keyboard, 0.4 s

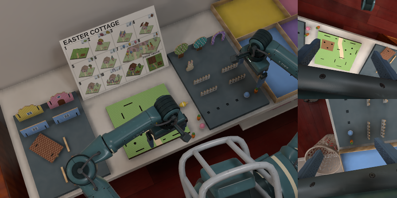R 332 1367 838, 0 100 0, -48 0 88, 110. L 9 1290 550, 0 100 0, -88 0 -48, 110. Base. Camera 1614, -4 88 47, 100 4 0

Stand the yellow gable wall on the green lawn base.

B 105 -20 -2.2
